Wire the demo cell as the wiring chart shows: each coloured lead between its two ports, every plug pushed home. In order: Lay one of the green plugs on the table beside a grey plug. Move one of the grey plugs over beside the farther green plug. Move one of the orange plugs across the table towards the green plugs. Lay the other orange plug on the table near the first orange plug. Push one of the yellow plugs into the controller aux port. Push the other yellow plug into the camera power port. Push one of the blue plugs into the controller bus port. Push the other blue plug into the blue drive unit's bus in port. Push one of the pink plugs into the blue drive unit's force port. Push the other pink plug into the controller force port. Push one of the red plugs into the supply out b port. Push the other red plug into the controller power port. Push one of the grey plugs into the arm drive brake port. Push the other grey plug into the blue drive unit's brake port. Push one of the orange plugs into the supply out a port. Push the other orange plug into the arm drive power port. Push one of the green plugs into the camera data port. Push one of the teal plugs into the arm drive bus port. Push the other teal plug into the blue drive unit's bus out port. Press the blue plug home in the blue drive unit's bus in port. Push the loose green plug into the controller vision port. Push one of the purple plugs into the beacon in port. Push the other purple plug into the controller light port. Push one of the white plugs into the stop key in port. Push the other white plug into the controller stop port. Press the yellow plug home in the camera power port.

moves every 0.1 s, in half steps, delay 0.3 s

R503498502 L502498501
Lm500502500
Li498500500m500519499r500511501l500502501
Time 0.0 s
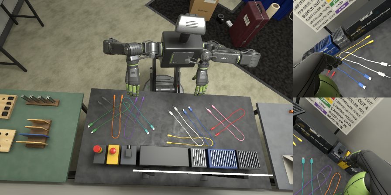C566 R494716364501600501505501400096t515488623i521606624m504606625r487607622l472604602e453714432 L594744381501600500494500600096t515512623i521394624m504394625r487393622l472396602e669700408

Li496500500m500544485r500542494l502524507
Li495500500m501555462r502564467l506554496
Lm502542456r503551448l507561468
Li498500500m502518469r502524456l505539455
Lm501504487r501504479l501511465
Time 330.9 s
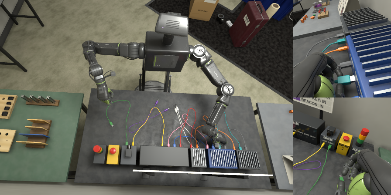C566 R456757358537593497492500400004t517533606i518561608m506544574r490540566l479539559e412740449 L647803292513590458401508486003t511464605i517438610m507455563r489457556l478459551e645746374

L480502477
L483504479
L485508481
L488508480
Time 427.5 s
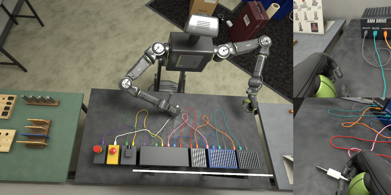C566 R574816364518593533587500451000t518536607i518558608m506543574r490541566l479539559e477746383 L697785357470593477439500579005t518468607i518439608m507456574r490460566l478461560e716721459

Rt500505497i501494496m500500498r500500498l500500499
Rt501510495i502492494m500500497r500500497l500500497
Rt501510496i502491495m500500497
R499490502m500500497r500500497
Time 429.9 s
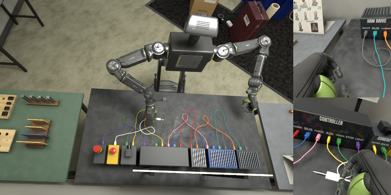C566 R530792336536593489471500404000t517537606i519552608m507544563r490542557l479541551e457735408 L696785357470593477439500579005t518468607i518439608m507456574r490460566l478461560e716722459

R488508460501572498500e561522425
R490512464502574501500e568524426
R491514465502572501500e571524431
R495514471503568500500e571526441
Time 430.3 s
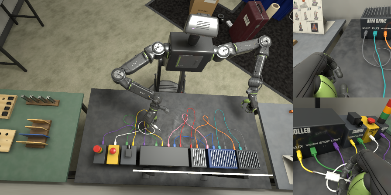C566 R524793324524593470421501438000t517537606i519552608m507544563r490542557l479541551e466739394 L696785357470593477439500579005t518468607i518439608m507456574r490460566l478461560e716721459

R496514476503564500500e566520450
R496512482502552501500
R497510485500540500500
R497522478500522500500
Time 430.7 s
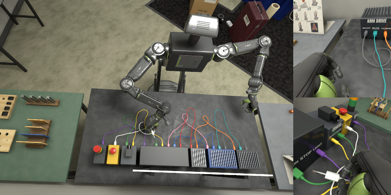C566 R522796316506593463401501486000t517537606i519552608m507544563r490542557l479541551e480744380 L696785357470593477439500579005t518468607i518439608m507456574r490460566l478461560e716721459

R496532472500508500500
R498524480
hold
R497498500
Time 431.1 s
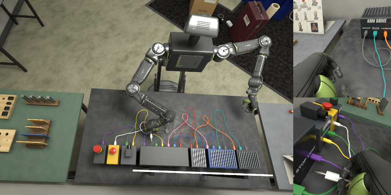C566 R521800311496593463401500511000t517537606i519552608m507544563r490542557l479541551e490747374 L696785357470593477439500579005t518468607i518439608m507456574r490460566l478461560e716721459

hold
hold
hold
R496510492503506500500
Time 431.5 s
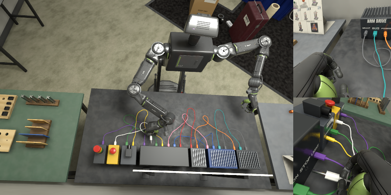C566 R521802310496593463401500511000t517537606i519552608m507544563r490542557l479541551e492749373 L696785357470593477439500579005t518468607i518439608m507456574r490460566l478461560e716721459

R494518485508512499500
R495514484
R497502485
R498498483
R498496483
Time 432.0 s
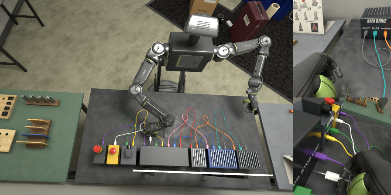C566 R520805308494594466401500516000t517537606i519552608m507544563r490542557l479541551e495750372 L696785357470593477439500579005t518468607i518439608m507456574r490460566l478461560e716721459

R497498490
hold
hold
hold
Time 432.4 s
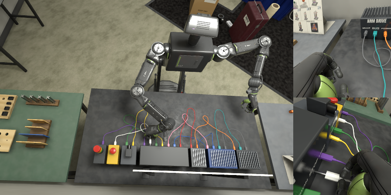C566 R520805304494594467401500516000t517537606i519552608m507544563r490542557l479541551e497749370 L696785357470593477439500579005t518468607i518439608m507456574r490460566l478461560e716721459

hold
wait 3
R501498493497504500500
R501498483497506500500t502508496i502492495m500501500r500501499l500500499
R500498480496506499500i502493496
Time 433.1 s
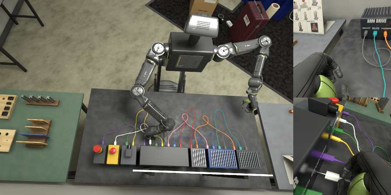C566 R520805303494594467401500516000t517537606i519552608m507544563r490542557l479541551e498749370 L696785357470593477439500579005t518468607i518439608m507456574r490460566l478461560e716721459

R502496478494504498500t502508497
R500498480496504499500i501493496
R500496477t501507497
R502496478
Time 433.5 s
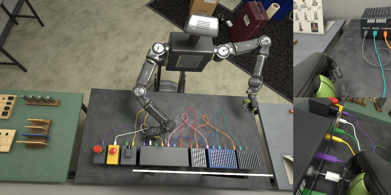C566 R520805301493594465402500520000t517537606i520552608m507545563r490543556l478541551e500750369 L696785357470593477439500579005t518468607i518439608m507456574r490460566l478461560e716721459

hold
Ri500493496
hold
R499498492
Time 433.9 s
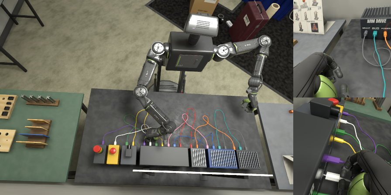C566 R520805299492593464402500522000t516537606i520552608m507545563r490543556l478541550e503750368 L696785357470593477439500579005t518468607i518439608m507456574r490460566l478461560e716721459

R501498486
R503498480
R502498481
hold
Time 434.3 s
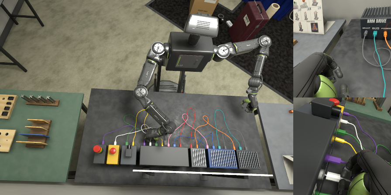C566 R520805298492593464402500522000t515537606i519553608m507545563r490543556l478541550e503750368 L696785357470593477439500579005t518468607i518439608m507456574r490460566l478461560e716721459

hold
R500498497t503505498i501494497r500500501l500500501e496490499
R498498506t502501499i500500498m500500503r500499504l501499503
R497500508t502497501i499506500m500497507r500497509l501498507
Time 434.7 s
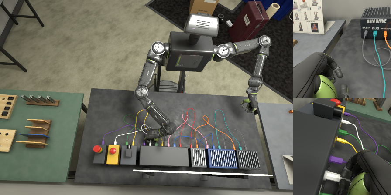C566 R520805297492593464402500522000t515538606i519553608m507545563r490543556l478541550e504750368 L696785357470593477439500579005t518468607i518439608m507456574r490460566l478461560e716721459

R498496509500500500500t502495501i499508500m500498510r500499506l500498505
R498482516i499507501r500499503l500499503
R492464524r500500502l500500502
R470448535500498500500t500499500i500501500m500501502
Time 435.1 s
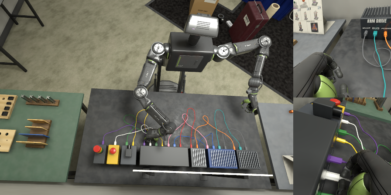C566 R520805298492593464402500521000t517537606i519555607m507544566r490541560l479540554e502749368 L697785357470593477438500579005t518468607i518439608m507456574r490460566l478461560e716721459

R441442543500494500500r500500502
R405458538500492500500r500500502l500500502
R382482525500492500500e411478555
R391500514500492500500e429484552
